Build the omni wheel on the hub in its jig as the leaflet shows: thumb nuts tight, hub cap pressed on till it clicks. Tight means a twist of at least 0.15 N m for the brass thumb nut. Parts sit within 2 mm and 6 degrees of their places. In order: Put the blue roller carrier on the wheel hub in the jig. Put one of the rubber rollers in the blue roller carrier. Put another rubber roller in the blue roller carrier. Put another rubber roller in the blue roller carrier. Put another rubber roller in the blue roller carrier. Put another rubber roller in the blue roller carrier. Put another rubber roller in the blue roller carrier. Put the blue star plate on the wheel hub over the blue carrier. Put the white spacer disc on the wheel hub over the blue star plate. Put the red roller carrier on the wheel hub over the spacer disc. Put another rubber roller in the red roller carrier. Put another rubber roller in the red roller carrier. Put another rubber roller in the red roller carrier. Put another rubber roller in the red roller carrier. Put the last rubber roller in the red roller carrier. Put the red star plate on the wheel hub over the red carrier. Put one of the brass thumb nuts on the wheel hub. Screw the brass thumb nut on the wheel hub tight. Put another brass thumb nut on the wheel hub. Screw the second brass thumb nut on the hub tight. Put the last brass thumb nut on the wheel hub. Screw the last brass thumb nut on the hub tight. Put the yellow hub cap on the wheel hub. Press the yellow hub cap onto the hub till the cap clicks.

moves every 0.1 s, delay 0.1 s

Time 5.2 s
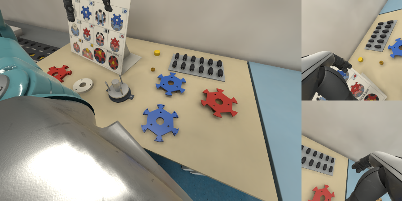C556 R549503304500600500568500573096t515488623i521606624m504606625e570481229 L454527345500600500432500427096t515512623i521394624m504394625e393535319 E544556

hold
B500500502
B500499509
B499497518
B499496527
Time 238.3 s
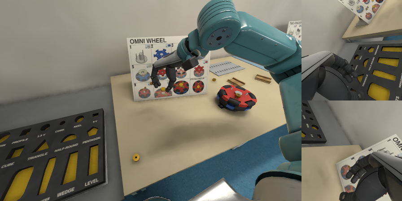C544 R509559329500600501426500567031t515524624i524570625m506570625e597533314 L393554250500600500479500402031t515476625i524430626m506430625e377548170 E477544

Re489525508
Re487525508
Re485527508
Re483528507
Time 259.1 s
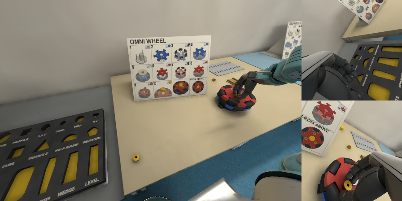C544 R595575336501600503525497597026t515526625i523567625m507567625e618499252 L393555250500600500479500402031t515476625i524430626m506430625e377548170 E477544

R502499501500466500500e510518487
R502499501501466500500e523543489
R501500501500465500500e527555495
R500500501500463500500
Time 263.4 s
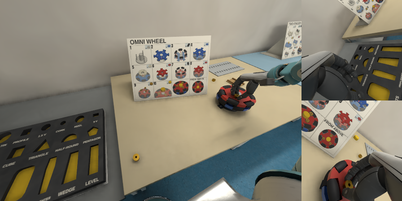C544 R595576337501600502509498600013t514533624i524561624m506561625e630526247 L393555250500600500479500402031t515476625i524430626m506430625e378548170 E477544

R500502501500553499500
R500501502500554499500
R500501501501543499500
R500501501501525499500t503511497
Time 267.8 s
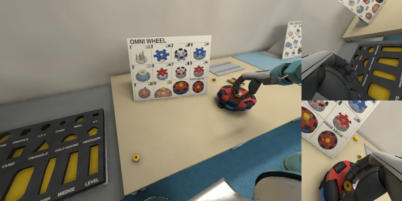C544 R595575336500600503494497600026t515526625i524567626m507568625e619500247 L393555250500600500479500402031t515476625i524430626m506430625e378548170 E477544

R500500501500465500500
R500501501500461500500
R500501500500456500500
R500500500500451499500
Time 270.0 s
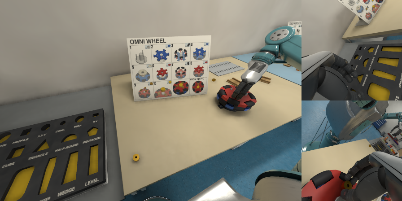C544 R595575337497600499421497439018t515530625i524563626m507564625e621541288 L393555250500600500479500402031t515476625i524430626m506430625e377548170 E477544

Rt501508498i499497499m499497499
Rt501512496i499495498m499496498
Rt501510497
R500500500500506500500t501507498m500497499
R500501499500526500500
R500501499500545500500i499496499
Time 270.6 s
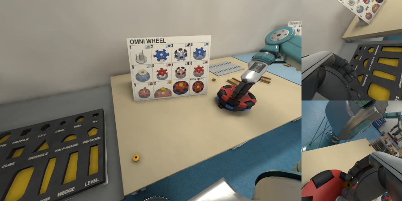C544 R595576337497600499419497441014t515532624i524562625m506561624e622541288 L393555250500600500479500402031t515476625i524430626m506430625e377548170 E477544

R501501499500554500500t501508498
R500501499500555501500t501509498m500497499
R500501499500555501500t502510498i499495499m500496499e510480445
R500501500500555501500t502511497
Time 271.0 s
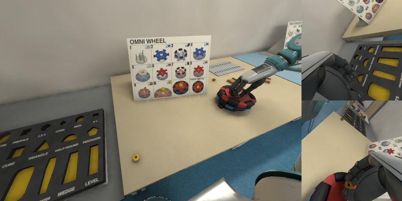C544 R595576337498600500400498506015t514532624i523562625m506561624e629533269 L393555250500600500479500402031t515476625i524430626m506430625e377548170 E477544

R500501500501555501500
R500501499501553501500i499494498m500496498
R500501499501548500500
R500501500501543500500
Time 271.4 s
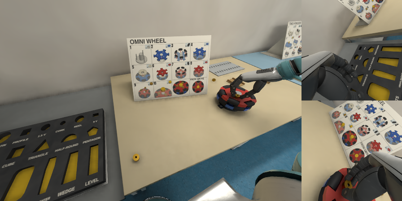C544 R595576337498600502433497574014t515533624i523562625m506561625e629522250 L393555250500600500479500402031t515476625i524430626m506430625e377548170 E477544

R500500500501538500500
R500500500501533500500e473448505
R499501500500529501500e481467508
R499501500500528501500e496493506
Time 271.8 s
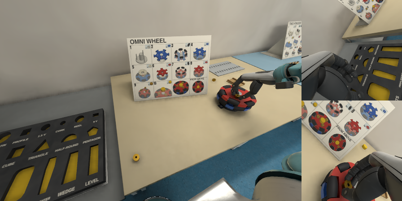C544 R595576336500600503483497598014t515533624i523562625m506561624e620501247 L393555250500600500479500402031t515476625i524430626m506430625e378548170 E477544

R499501500500535501500e508513509
R499501501500544500500
R500501502501551500500
R500500502501554499500
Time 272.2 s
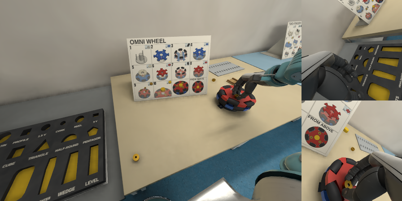C544 R595576337501600502532497595014t514533624i523562625m506561624e620502252 L392555250500600500479500402031t515476625i524430626m506430625e377548170 E477544

R500500501500555500500
R500501501500556500500
R501501501500556500500e486511555
R501500500499556500500e473493547
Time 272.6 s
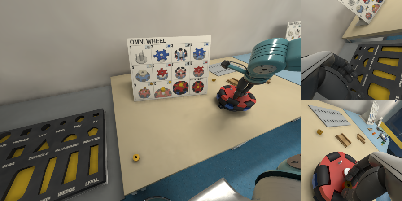C544 R595576337502600502584497554014t514532624i523561625m506561624e618506273 L393555250500600500479500402031t515476625i524430626m506430625e377548170 E477544

R501500500499556500500e463478539
R501501500499555500500e459476534
R501500500499549500500t503512497i500496499m500497499e465483527
R500500501500539500500e473489519
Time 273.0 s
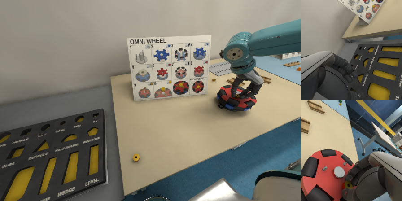C544 R595576337503600500598497478014t514532624i523561625m506561624e605500290 L393555250500600500479500402031t515476625i524430626m506430625e378548170 E477544

R500500501500526500500
hold
hold
hold
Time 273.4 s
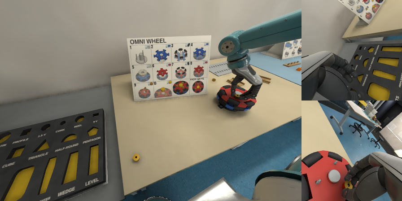C544 R595576337504600498576496436014t514532624i524561625m506561624e598498295 L393555250500600500479500402031t515476625i524430626m506430625e378548170 E477544

R501500499499501501500t502506498i499498499m500498499
R501499499499497502500t500500499i500499500m500499500
R501497499499478502500t500499500i500501500m500501500
R501495499500458501500t500499500i500502500m500502500
R500496499500447500500t500499500i500503500m500503500
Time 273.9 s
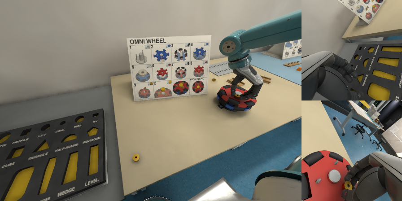C544 R595576337503600498579497439016t514530624i524562625m506562625e599497293 L393555250500600500479500402031t515476625i524430626m506430625e377548170 E477544

R500498499500445500500t500498500i500504500m500504500e522497465
R500500499500445500500t500497500
R500500499500445501500e526503453
R500500499500445501500t501498500i500501500m500501500
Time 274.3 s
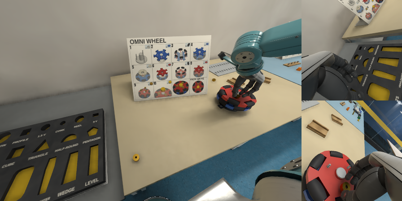C544 R595574337503600500598497519023t514528624i524565625m506566625e608496279 L393555250500600500479500402031t515476625i524430626m506430625e377548170 E477544

R500500499501445500500i500501500
R500500499501445500500i500501500m500501500e513505446
R500500499500447500500m500501501
R501499499500454501500
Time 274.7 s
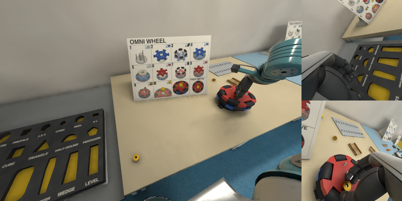C544 R595575336501600502555498583025t515526624i524567625m506567625e617498258 L392555250500600500479500402031t515476625i524430626m506430625e377548170 E477544

R501499500501461501500i500501500
R502499501501466500500e508512486
R503499502501467500500e520535488
R502500501500465500500e527554492
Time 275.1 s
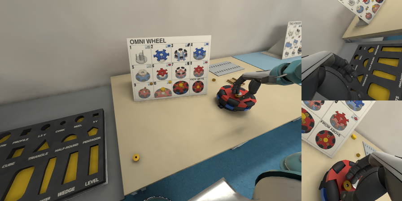C544 R595575336499600503499497600026t515526624i524568625m506568625e619501247 L393555250500600500479500402031t515476625i524430626m506430625e378548170 E477544

R500500501500464500500
R499500501500459500500
R500500500500453500500
R500500500501448500500
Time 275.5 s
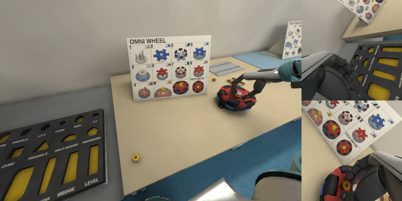C544 R596574336497600502450497587027t515526624i524568625m506568625e628521247 L393555250500600500479500402031t515476625i524430626m506430625e377548170 E477544

R500500501501445500500
R500500501500444500500
R500500501500444499500
R500501501500444499500
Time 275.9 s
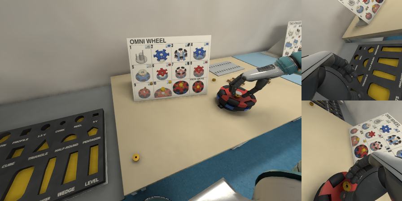C544 R595574337495600501404495527027t515526624i524568625m506568625e630533263 L393555250500600500479500402031t515476625i524430626m506430625e377548170 E477544

R500501500500444499500
R501502500499454499500
R501503500499470499500
R501503500500482499500
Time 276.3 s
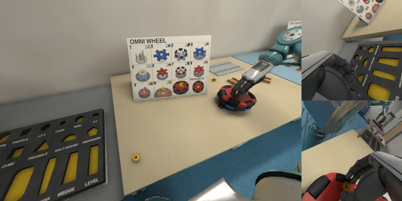C544 R595574337495600498411495454027t515526624i524568625m506568625e624540284 L393555250500600500479500402031t515476625i524430626m506430625e377548170 E477544

R500503500500490499500
R500503500500495499500t500499501
hold
R501501500500500499500
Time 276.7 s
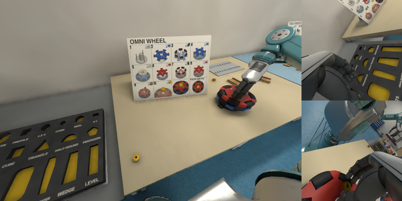C544 R595575337496600498421495439025t515528624i524568625m506568625e621541288 L393555250500600500479500402031t515476625i524430626m506430625e377548170 E477544

Rt500497501
Rt500496501
Rt500500501i500499501m500497500
Rt500504500i500496500m500495499
Rt500504500m500495500
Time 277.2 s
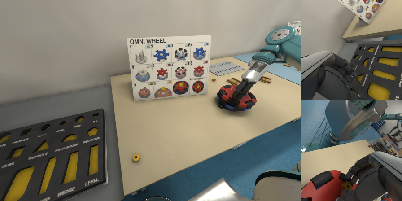C544 R595575337497600498421496439024t515529624i524568625m506567626e621541289 L393555250500600500479500402031t515476625i524430626m506430625e377548170 E477544

Rt500504500i500494500m500495500
Rt500499500m500501500
Rt500502499i500501500m500499499
Rt501507498i499500499m500497499
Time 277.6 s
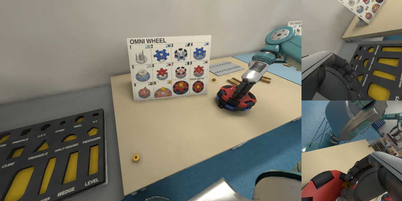C544 R595575337497600498421496439017t515531625i524562626m506563626e621541288 L393555250500600500479500402031t515476625i524430626m506430625e377548170 E477544

Rt501512496i499497498m500494498
R500500500500502500500t501513496i499495498m500493497
R500501500500519500500
R500501500500540499500
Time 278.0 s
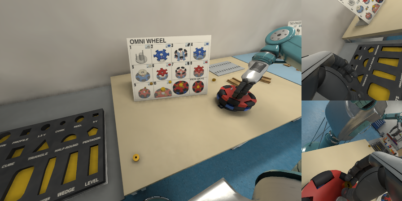C544 R595575337497600498421496439014t515533624i523562624m507563625e621541288 L393555250500600500479500402031t515476625i524430626m506430625e377548170 E477544

R500501499500552499500
R500501499500555500500m499493498
R500501499500556500500e512480444
R500501500501556500500
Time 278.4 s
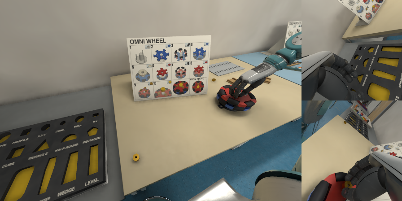C544 R595576337497600499401497490014t515533624i523561624m507563625e628534271 L393555250500600500479500402031t515476625i524430626m506430625e377548170 E477544

R500501500501555501500
R501501499501554501500
R501501500501549501500
R500500500500543500500
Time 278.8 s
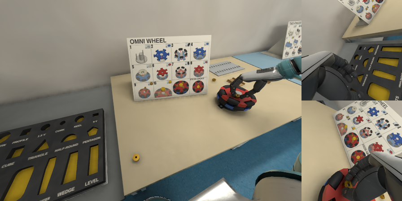C544 R595575336498600502430497571013t515534624i524562624m506562625e629524251 L393554250500600500479500402031t515476625i524430626m506430625e377548170 E477544

R501500500500539500500
R500501501501535500500
R500501500501532500500e476456508
R499501500500530500500e490482507
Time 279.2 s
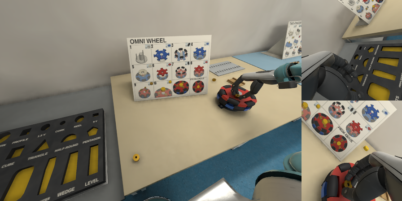C544 R595575336500600503480497598013t516534624i524562624m506561625e621503247 L393554250500600500479500402031t515476625i524430626m506430625e378548170 E477544

R500501500500534501500e502502509
R500501501500540501500
R501500501500546500500
R501500502500550500500
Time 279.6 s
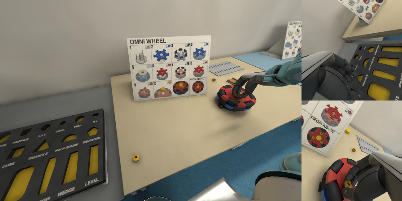C544 R595576336501600503528497596013t515534624i524562624m506561625e619500251 L393555250500600500479500402031t515476625i524430626m506430625e377548170 E477544

R501500502501553500500
R501500501500555500500e491508556
R501501501500556499500
R501501501499556499500e481504551
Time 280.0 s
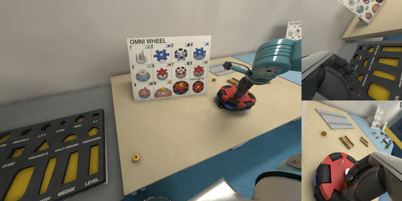C544 R595576337502600502585497553013t515533624i524561624m506561625e617502271 L393555250500600500479500402031t515476625i524430626m506430625e377548170 E477544

R502500501499555500500e473495543
R502500501499555500500e467486535
R501500501500553500500e467486529
R500500501500543500500
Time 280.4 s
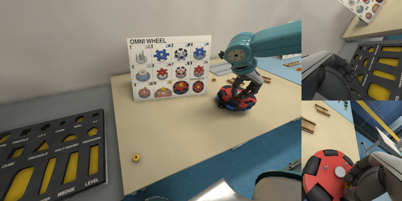C544 R595576337503600499597496477013t514533624i523561624m506561625e607500289 L393555250500600500479500402031t515476625i524430626m506430625e378548170 E477544

R500500501500531500500e483496514
R500500500500517501500
R500500500
hold
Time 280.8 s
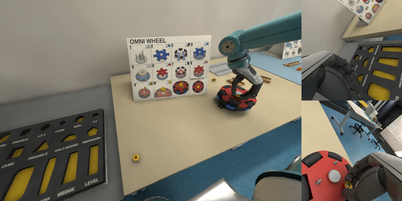C544 R595575337503600498576496436013t514533624i524561624m506561625e599498295 L393555250500600500479500402031t515476625i524430626m506430625e377548170 E477544

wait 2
Rt501505499i500498500m500498499
R500499499500497500500t500499500i500501500m500501500
R500497499500478500500
R500495499500458500500t500498500i500502500m500501500
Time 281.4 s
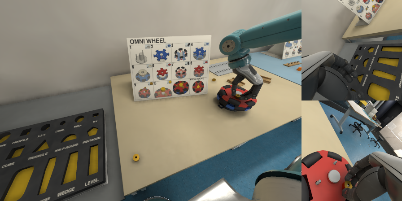C544 R595575337502600498576497435014t514533624i524562624m506562625e599498295 L393554250500600500479500402031t515476625i524430626m506430625e377548170 E477544

R500496499500447500500t500499500i500502500m500502500
R500498499500445500500t500498500i500504500m500503500e522496465
R500500499500445500500t500497500i500502500m500504500
R500500499500445500500t500496500
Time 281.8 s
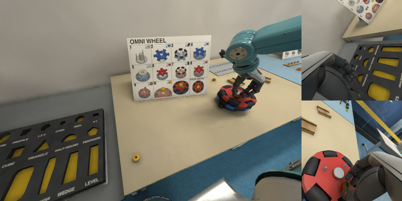C544 R595574337503600500600497499019t514530624i524564624m506564625e606496284 L393555250500600500479500402031t515476625i524430626m506430625e377548170 E477544

R500500499500445500500t501497500i500501501e523504448
R500500500500445500500i500502501
R500499499500445500500m501501500
R501500499500446500500e507503452
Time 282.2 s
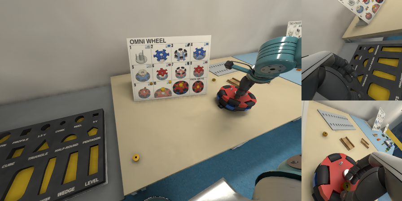C544 R595574336503600502571497571025t515527624i524567625m506567625e616498263 L393555250500600500479500402031t515476625i524430626m506430625e377548170 E477544

R501500499500454500500
R501499500500462501500
R502499501500466501500e506512485
R503499502501467500500e520535487
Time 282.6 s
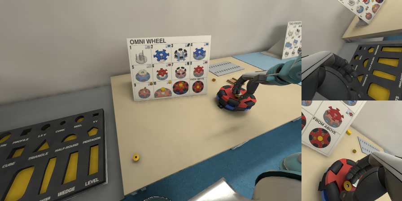C544 R595575336501600502511498599026t515526624i524567625m507568625e618499248 L393555250500600500479500402031t515476625i524430626m506430625e377548170 E477544

R502499501501466500500e529556491
R501500500500464500500e525557500
R499500500500459499500
R499500501500454499500
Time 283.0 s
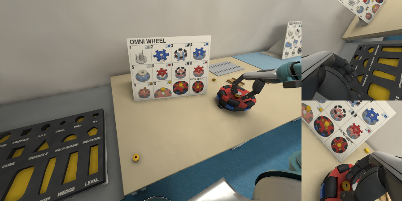C544 R596574336498600503463496593026t515526624i524567625m507568625e627517245 L392555250500600500479500402031t515476625i524430626m506430625e377548170 E477544

R500500501500450500500
R501500501500446500500
R500500501500444499500
R500500501500444499500
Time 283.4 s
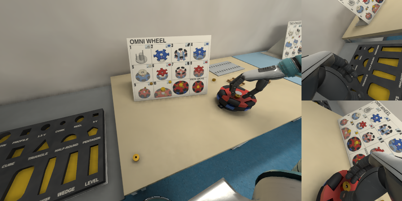C544 R595574336497600502412496547026t515526624i524567625m507568625e630531257 L393554250500600500479500402031t515476625i524430626m506430625e377548170 E477544

R500501501499445499500
R501501501499445499500
R501502500499452499500
R500503500499468499500
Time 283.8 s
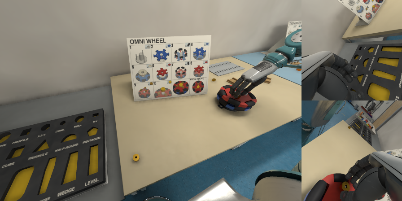C544 R595574337496600500405496470026t515526624i524567625m507568625e626538279 L393555250500600500479500402031t515476625i524430626m506430625e377548170 E477544

R500504499500481498500
R501503500500489498500
hold
Rt500498501
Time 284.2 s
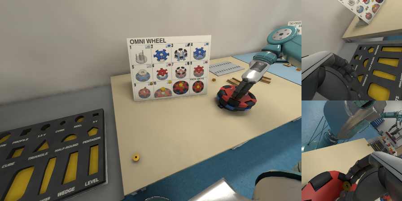C544 R595575337497600499421497439025t515527624i524567625m507568625e622541288 L393555250500600500479500402031t515476625i524430626m506430625e377548170 E477544

hold
Rt500497501
Rt500496501
Rt500499501i500499500m500498500
Rt500503500i500495500m500495500
Rt500504500
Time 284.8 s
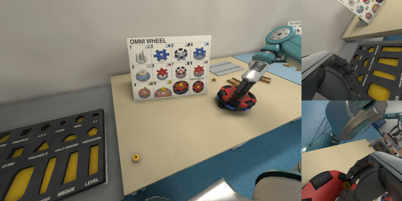C544 R595575337497600498421497439023t515528624i524567625m507567625e621541288 L393555250500600500479500402031t515476625i524430626m506430625e377548170 E477544

Rt500504500i500495500m500495500
Rt500502500i500499500m500499500
Rt500506498i499497499m499497499
Rt501511496i499495498m499496497
Rt501512496i499494498m499495497
R500500499500501500500t501512497i499493498m500495498
R500501499500518500500t501511497m500496499
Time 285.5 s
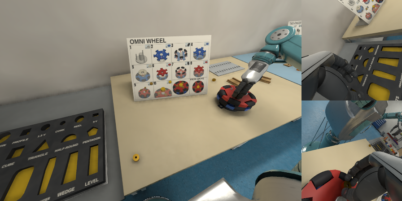C544 R595575337497600498421497439014t515533624i524563625m506561624e621541288 L393555250500600500479500402031t515476625i524430626m506430625e377548170 E477544

R500502499500540500500
R501502499500553500500e520493452
R500502499500556500500e518511449
R500502499500557501500
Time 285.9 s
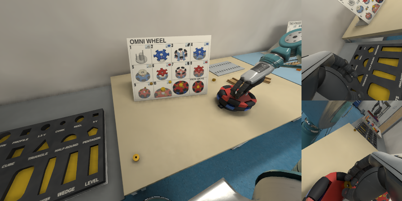C544 R596575337498600499402498481013t514533624i524562625m506561624e627538277 L393555250500600500479500402031t515476625i524430626m506430625e377548170 E477544

R500502499500559501500
R500502499500559501500
R500502499501557500500e502493455
R499501499501554500500
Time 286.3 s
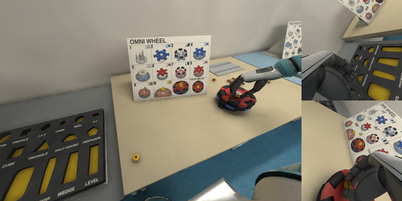C544 R596576337498600501419498559013t514533624i524562625m506561624e631540256 L393555250500600500479500402031t515476625i524430626m506430625e377548170 E477544

R499501499501550500500e498486477
R499502500501548500500t504512497
R499502500501547500500e499491503
R499502500500548500500e501498517
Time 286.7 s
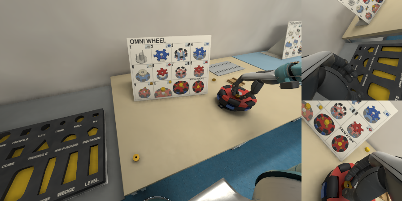C544 R595575336500600503479497598013t514533624i524562625m506561624e631535246 L393554250500600500479500402031t515476625i524430626m506430625e377548170 E477544

R499502501500551500500
R499502501500553500500
R499501501501546499500
R499501501500534499500
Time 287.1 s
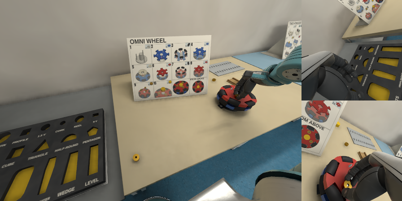C544 R595575336501600502548497588013t514533624i524562625m506561624e631534257 L393554250500600500479500402031t515476625i524430626m506430625e377548170 E477544

R500501501500519499500
hold
hold
hold
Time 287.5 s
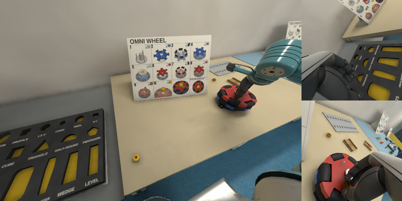C544 R595575336502600503573496568013t514533624i524562625m506561624e629535268 L393554250500600500479500402031t515476625i524430626m506430625e377548170 E477544

Rt503509497i499495498m500497499
R501500501499497499500t501503500i500498500m500499500
R501499501499478500500t500499500i500501500m500501500e504500477
R501497501499458500500t500499500i500502500m500502500
